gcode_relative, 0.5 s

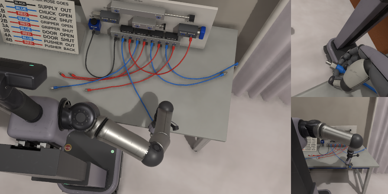R 113 -443 772, -11 -35 -93, -49 84 -25, 5, tips 15 26 90, 15 51 92, 5 37 62, -9 34 55. Base. Camera -178 -425 2281, 30 4 -95, 9 -100 -2

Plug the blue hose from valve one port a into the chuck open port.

G91 G1 X0.0 Y0.0 Z0.0 A0.0 B0.0 C0.0 S0.0
M100 (thumb) -0.2 4.0 -1.6
M100 (index) 1.0 -4.5 -2.6
M100 (middle) 0.0 0.0 -2.6
M100 (ring) 0.0 0.6 -1.2
